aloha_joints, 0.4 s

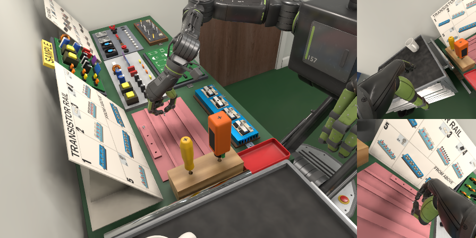R joints 99 40 -96 93 64 -71 65, 595 -179 877, 1 0 -100, 99 -10 1, 0, tips 17 35 106, 19 54 108, 7 44 66, -10 41 59, -22 41 53. L joints 102 50 -46 98 76 -115 38, 458 289 1124, 0 0 -100, -100 0 0, 96, tips 15 12 123, 21 -106 124, 4 -106 125, -13 -107 122, -28 -104 102. Torso joints 275. Base. Camera 814 425 1431, -30 -67 -68, -87 49 -10
[1.783, 0.877, -0.809, 1.705, 1.333, -2.010, 0.671, 1.00, 0.015, 0.012, 0.123, 0.021, -0.106, 0.124, 0.004, -0.106, 0.125, -0.013, -0.107, 0.122, -0.028, -0.104, 0.102, 1.736, 0.693, -1.683, 1.627, 1.112, -1.238, 1.131, 0.00, 0.017, 0.035, 0.106, 0.019, 0.054, 0.108, 0.007, 0.044, 0.066, -0.010, 0.041, 0.059, -0.022, 0.041, 0.053, 0.275, 0.000, 0.000, 0.000]

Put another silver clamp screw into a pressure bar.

[1.781, 0.876, -0.809, 1.705, 1.332, -2.008, 0.670, 1.00, 0.015, 0.012, 0.123, 0.021, -0.106, 0.124, 0.004, -0.106, 0.125, -0.013, -0.107, 0.122, -0.028, -0.104, 0.102, 1.778, 0.828, -1.663, 2.009, 1.096, -1.390, 1.333, 0.00, 0.018, 0.038, 0.105, 0.019, 0.051, 0.106, 0.007, 0.044, 0.066, -0.010, 0.041, 0.060, -0.021, 0.041, 0.054, 0.275, 0.000, 0.000, 0.000]
